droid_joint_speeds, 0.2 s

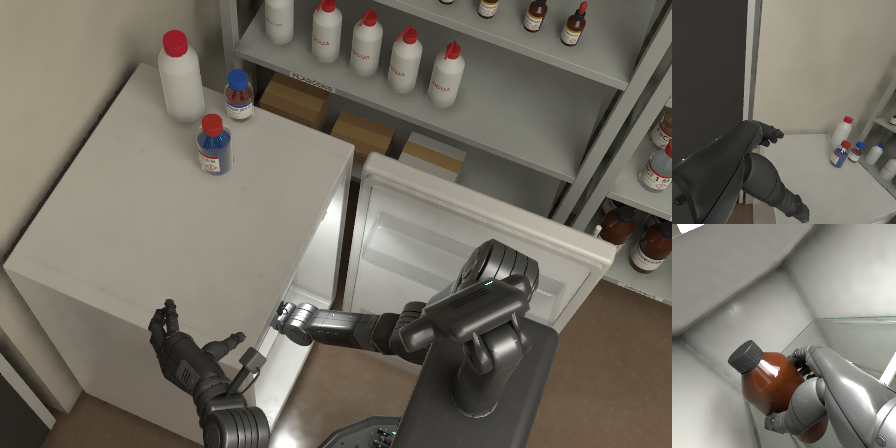R joints 14 -2 1 42 8 21 70, 556 -188 624, 77 54 -32, 58 -82 0, 73, tips 14 4 125, 20 91 125, 3 92 125, -13 90 122, -27 87 109. L joints 55 27 -27 137 46 -89 85, 411 32 1169, 17 -76 -62, -98 -7 -19, 96, tips 15 12 123, 21 -106 124, 4 -106 125, -13 -107 122, -28 -104 102. Torso joints 303. Camera 89 436 2445, 14 -45 -88, -92 -39 5

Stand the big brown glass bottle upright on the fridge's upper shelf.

[0.35, 0.00, 0.00, -0.69, -0.07, 0.34, 0.08, 0.40, 0.000, 0.000, 0.000, 0.000, 0.000, 0.000, 0.000, 0.000, 0.000, 0.000, 0.000, 0.000, 0.000, 0.000, 0.000, 0.01, 0.00, 0.00, 0.01, 0.00, -0.01, 0.00, 0.00, 0.000, 0.000, 0.000, 0.000, 0.000, 0.000, 0.000, 0.000, 0.000, 0.000, 0.000, 0.000, 0.000, 0.000, 0.000, -0.001]
